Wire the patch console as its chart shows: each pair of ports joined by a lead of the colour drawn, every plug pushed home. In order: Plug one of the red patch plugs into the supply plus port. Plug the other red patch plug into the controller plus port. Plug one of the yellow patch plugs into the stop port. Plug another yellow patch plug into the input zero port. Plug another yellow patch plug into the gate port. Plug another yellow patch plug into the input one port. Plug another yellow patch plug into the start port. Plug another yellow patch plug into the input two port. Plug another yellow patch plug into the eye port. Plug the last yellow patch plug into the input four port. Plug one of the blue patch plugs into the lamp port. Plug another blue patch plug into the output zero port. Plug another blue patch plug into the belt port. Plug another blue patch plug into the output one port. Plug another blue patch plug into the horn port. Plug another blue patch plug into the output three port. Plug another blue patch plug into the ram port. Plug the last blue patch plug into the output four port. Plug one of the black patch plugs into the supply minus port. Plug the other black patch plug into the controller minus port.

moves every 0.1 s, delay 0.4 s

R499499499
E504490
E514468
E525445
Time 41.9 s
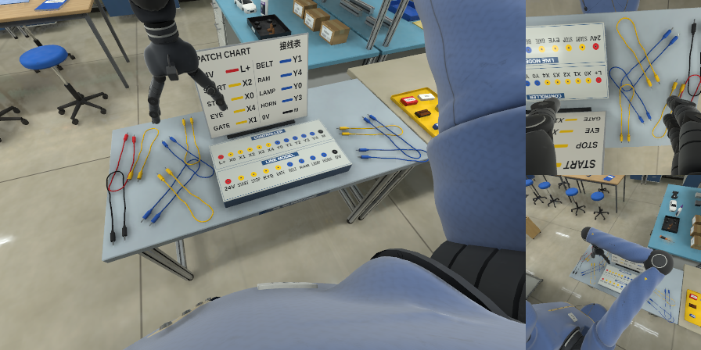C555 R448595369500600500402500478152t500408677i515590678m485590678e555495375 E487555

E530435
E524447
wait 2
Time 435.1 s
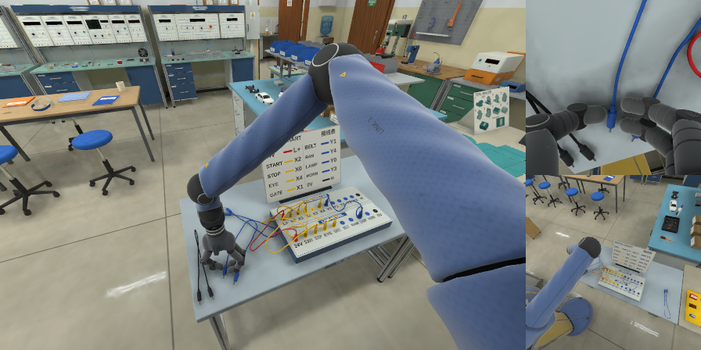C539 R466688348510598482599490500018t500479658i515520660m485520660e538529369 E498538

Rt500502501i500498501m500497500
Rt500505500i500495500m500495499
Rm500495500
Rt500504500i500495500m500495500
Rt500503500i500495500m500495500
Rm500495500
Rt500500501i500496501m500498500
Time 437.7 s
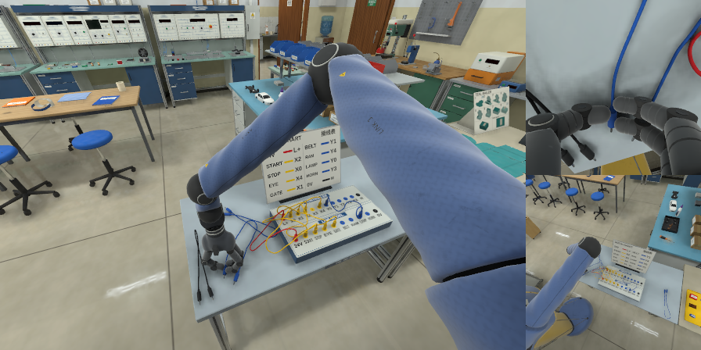C539 R466688348510598482599490500003t500485658i515509660m485513660e538529369 E498538

R499498499t500510494i500492496m500491495
R499495499
R500486499500501500500t500512494m500490495
R500477499501502500500t500511494
R500470499502506500500
R501466498503512499500
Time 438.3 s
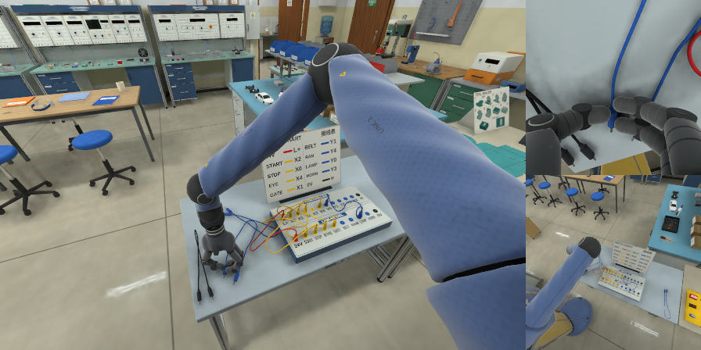C539 R465688348510598482599490500003t500485659i515508660m485512660e538529369 E498538

R501464497505518499500
R501465497506523499500t500512493i500490495m500489494e518481496
R501467496507527498500t500513492i500489494m500488494e513480495
R501468495507529497500t500515491m500487493
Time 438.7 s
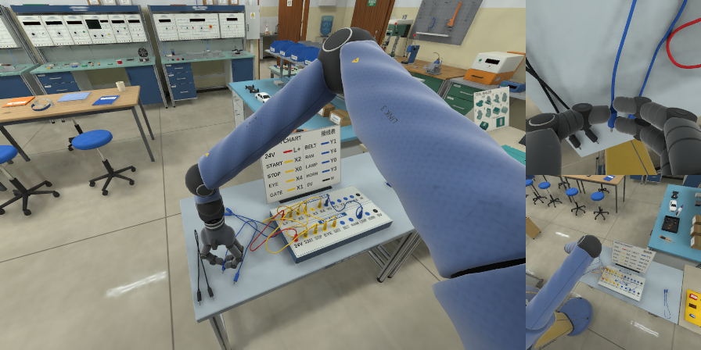C539 R466677348508598484599490492003t500485659i515509660m485513661e541523368 E498538

R500468495507529495500i500488494
R500469495507529494500i500488493
R500469496506529494500m500486492
R500469496506529493500e491481492
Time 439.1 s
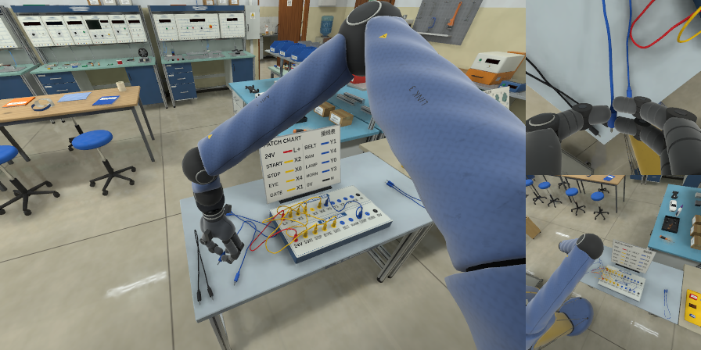C539 R467662347506599491589491456003t500485659i515508660m485512661e549514366 E498538

R500469497505529492500e487480491
R501470496504529492500e488484492
R505472499503529492500e494488494
R511477503502529491500e497490495
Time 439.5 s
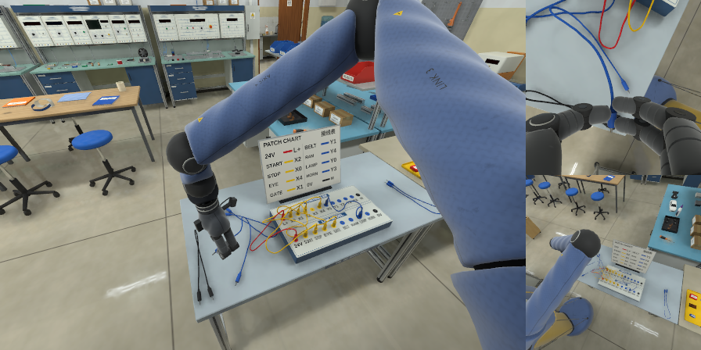C539 R468649346511599497560491421002t500485659i515508660m485512661e549506363 E498538

R517483507501529491500e496480490
R522488510501530491500e501483492
R525491511500530490500e509495498
R527493512498529491500t500514491i500489494m500487493e509492496
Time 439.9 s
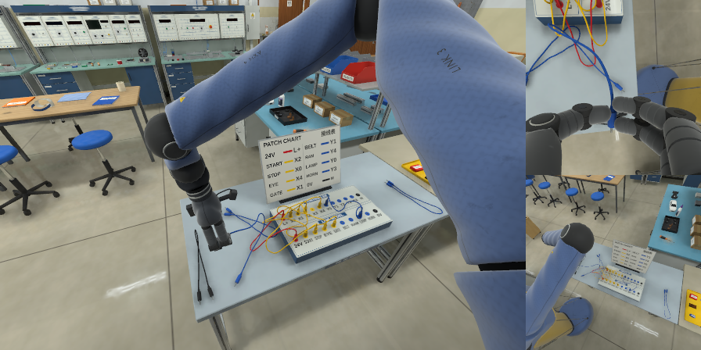C539 R469637345520598497524492403002t500485659i515508660m485512661e546498360 E498538

R528493513497529491500t500515491e513494498
R527493512497529491500t500515490i500488493m500486492e520505504
R527494512496529492500e527514508
R527493513495529493500t500516490e526506503
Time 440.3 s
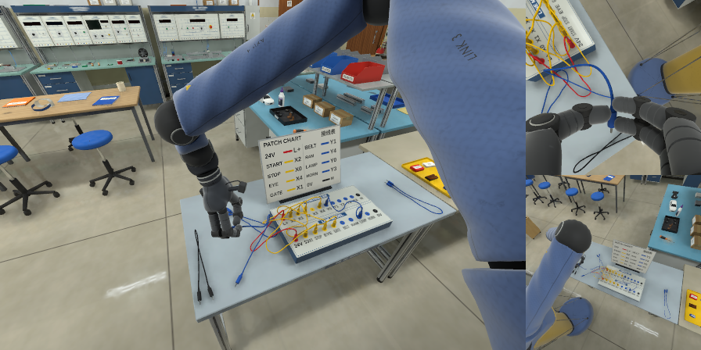C539 R481631350530594485472493404002t500485659i515508660m485512661e548492357 E498538

R528494513494529493500t500514491i500489494m500487493e525501500
R528493512493530494500t500513492i500490494m500488494e532508502
R528493512493529495500t500512493i500491495m500489495e542516504
R529494512492529496500e548522504
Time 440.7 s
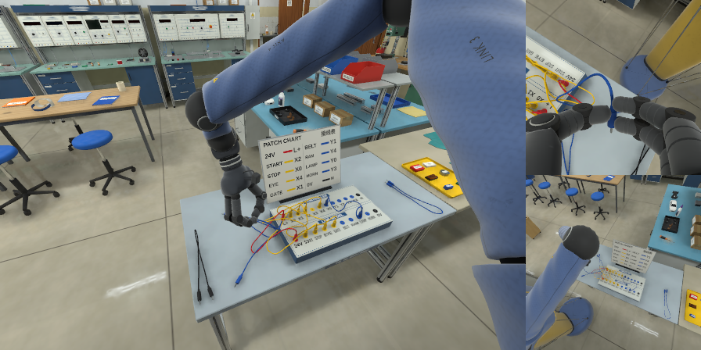C539 R493628355529589466433494426002t500485659i515508660m485512661e557493357 E498538

R529494512492530497500e553525502
R529494512492529497500
R528494512491529498500
R527494511491529500500
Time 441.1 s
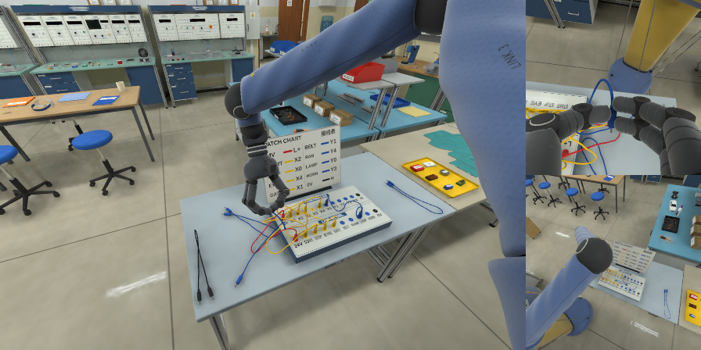C539 R506626361516583446407495464002t500485660i515508660m485512661e573495358 E498538

R526497509492527501500t500513492i500490494m500488494
R525499508493524501500t500515491i500489494m500487493
R523501508494523502500t500516490i500488493m500486492
R523505508494524503500t500513492i500490494m500488494
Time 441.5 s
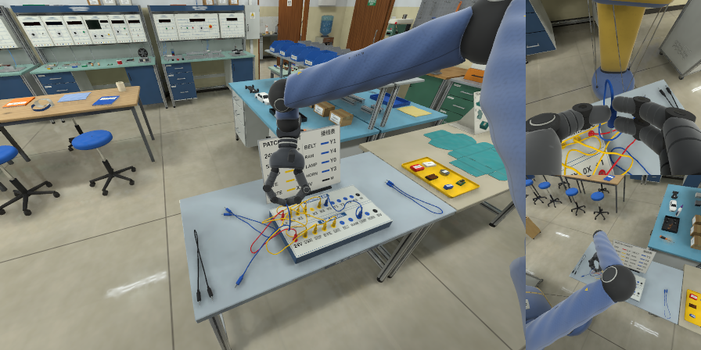C539 R518623366491575434401497510002t500485660i515508660m485512661e599507356 E498538

R524507507494525503500m500489494
R525508507494525504500t500514491i500489493m500488493
R524508507494525505500t500515490i500488492m500487492
R524509507495526506500t500516490i500487492m500486492
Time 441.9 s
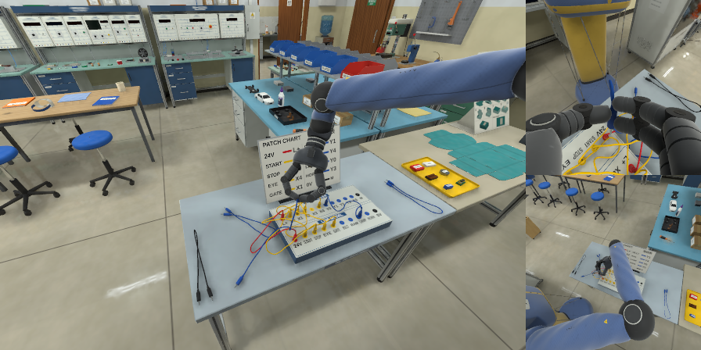C539 R528623371464567435411497546002t500486660i515508661m485512661e627522348 E498538

R524508507496526506500
R524508507496527507500
R524508508497528508500e545535436
R525509508498530508500e543529432
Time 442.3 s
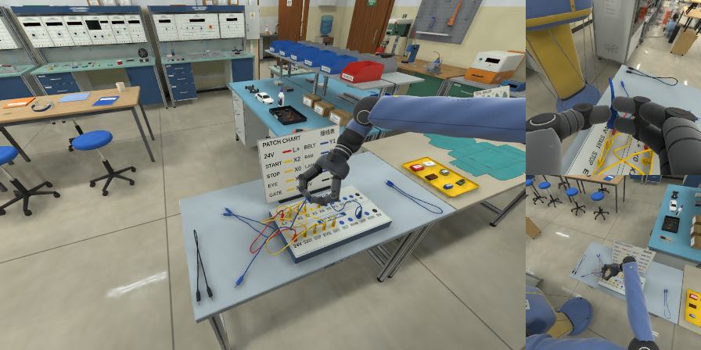C539 R538627375438559448435499576002t500486660i515508661m485512661e653541332 E498538

R525509507499531509500e538526428
R526510506499531509500e532522429
R527509507500531510500e526514433
R526509507502532510500e521507437
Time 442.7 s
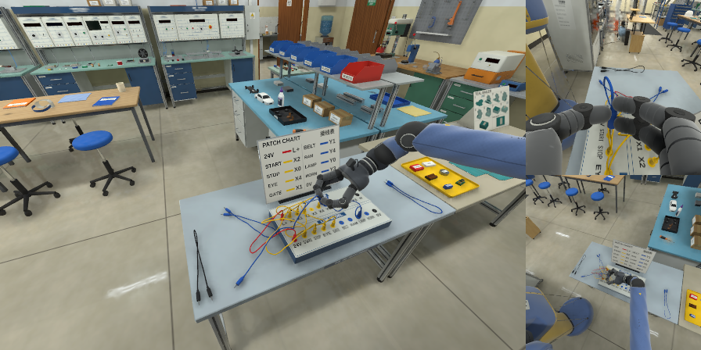C539 R548632380417550474470499595001t500486660i515508661m485512661e674559307 E498538

R525510507503532509500e516503444
R525510507504532509500e511501455
R525511507505532509500
R524512507505530508500
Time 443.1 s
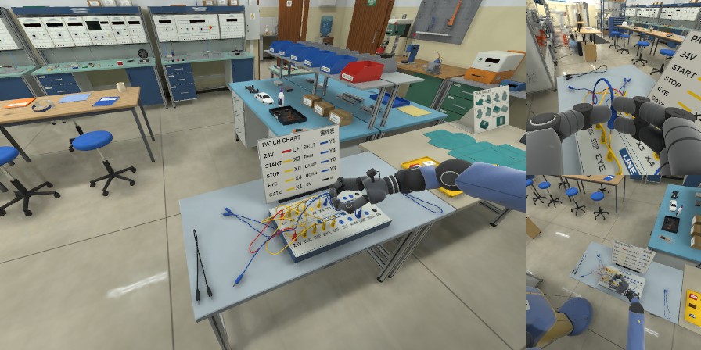C539 R559635384409540509510501600001t500486660i515508661m485512661e688566279 E498538

R521518506505527507500
R516525505505522505500
R510532502504516503500
R505535501503510502500
